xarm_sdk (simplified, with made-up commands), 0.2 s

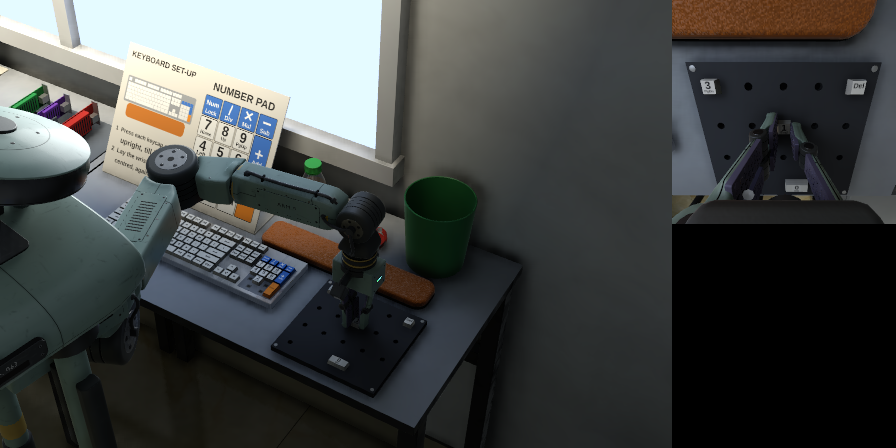R 669 -168 834, 0 0 -100, 18 -98 0, 15. Base. Camera -333 -977 2169, 57 50 -65, 66 -75 1
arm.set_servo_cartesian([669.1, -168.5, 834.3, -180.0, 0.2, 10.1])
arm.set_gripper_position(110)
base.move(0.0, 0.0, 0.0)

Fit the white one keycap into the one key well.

arm.set_servo_cartesian([669.6, -168.4, 839.9, -180.0, 0.2, 10.1])
arm.set_gripper_position(80)
